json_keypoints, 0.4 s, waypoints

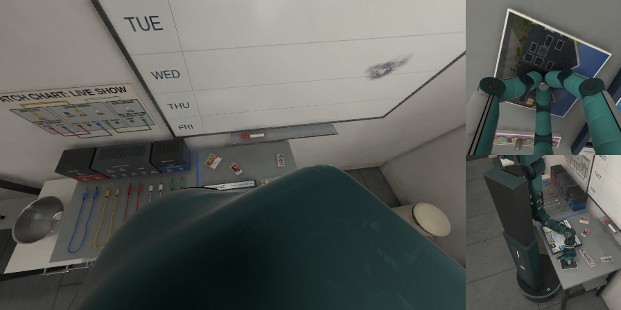R 24 -310 844, 0 0 -100, 77 63 0, 5, tips 0 -11 151, 10 6 152, -9 5 152. Base. Head -39 63. Camera 79 -41 1686, 36 -29 -89, -63 -78 0
{"arm": {"points": [24.4, -310.2, 963.9, 14.7, -318.1, 843.9, 34.0, -302.3, 843.9], "thumb": [0.0, -10.7, 151.4], "index": [9.7, 5.6, 151.8], "middle": [-9.0, 5.2, 152.2]}, "base": [0.0, 0.0, 0.000], "head": [-0.681, 1.092]}

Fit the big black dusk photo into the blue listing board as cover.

{"arm": {"points": [29.0, -301.6, 1005.8, 5.1, -316.2, 885.6, 54.2, -285.8, 886.1], "thumb": [0.0, 18.8, 129.7], "index": [-26.3, -15.4, 117.7], "middle": [27.0, -15.8, 116.2]}}
